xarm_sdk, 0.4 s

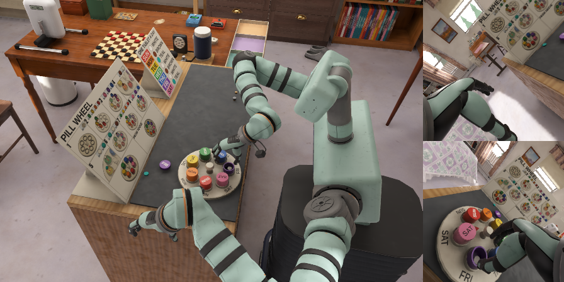R 424 20 74, 4 0 -100, 100 6 4, 45, tips 13 10 105, 18 68 105, 3 68 105. L 540 360 150, 0 -1 -100, -100 0 0, 81, tips 13 11 103, 18 -87 105, 3 -89 105. Camera 325 713 881, 15 -68 -72, -98 -22 1
right.set_servo_cartesian([423.7, 20.3, 73.8, 177.8, -0.1, 93.4])
right.set_gripper_position(476)
right.move_thumb(12.7, 10.1, 104.7)
right.move_index(18.1, 67.7, 105.4)
right.move_middle(3.1, 68.0, 105.4)
left.set_servo_cartesian([540.1, 360.3, 149.9, 179.9, -0.5, -90.2])
left.set_gripper_position(850)
left.move_thumb(12.6, 10.5, 103.1)
left.move_index(17.8, -87.3, 104.9)
left.move_middle(3.3, -89.3, 105.4)

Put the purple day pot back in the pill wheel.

right.set_servo_cartesian([452.4, 14.6, 81.5, 170.8, -0.1, 90.5])
right.set_gripper_position(478)
right.move_thumb(12.8, 9.7, 104.6)
right.move_index(18.1, 67.8, 105.4)
right.move_middle(3.1, 68.1, 105.3)
left.set_servo_cartesian([540.4, 360.3, 149.5, 179.9, -0.5, -90.2])
left.move_thumb(12.7, 10.6, 102.9)
left.move_index(17.9, -89.4, 104.8)
left.move_middle(3.4, -89.5, 105.3)
